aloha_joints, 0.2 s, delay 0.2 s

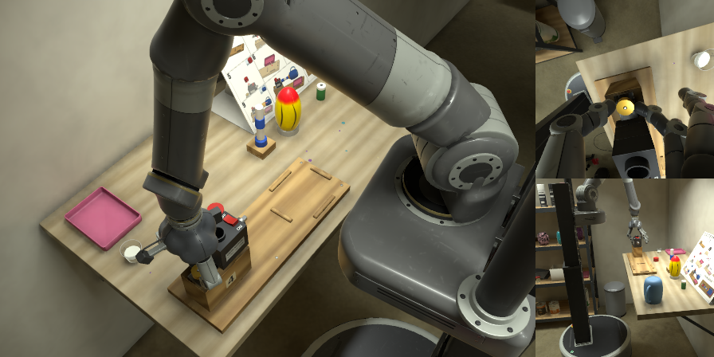R joints -36 42 -8 125 18 16 28, 426 191 132, 0 -1 -100, 91 -41 0, 30, tips 0 -28 175, 30 96 175, 0 25 178, -30 95 176. Torso joints 984. Base. Camera 3 567 1056, 36 -53 -77, -85 -52 -3
[-0.621, 0.732, -0.148, 2.190, 0.319, 0.284, 0.486, 0.19, 0.000, -0.028, 0.175, 0.030, 0.096, 0.175, 0.000, 0.025, 0.178, -0.030, 0.095, 0.176, 0.984, 0.000, 0.000, 0.000]

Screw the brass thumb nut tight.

[-0.569, 0.732, -0.101, 2.196, 0.210, 0.260, 0.332, 0.21, 0.000, -0.028, 0.175, 0.030, 0.116, 0.164, 0.000, 0.026, 0.178, -0.030, 0.114, 0.165, 0.984, 0.000, 0.000, 0.000]
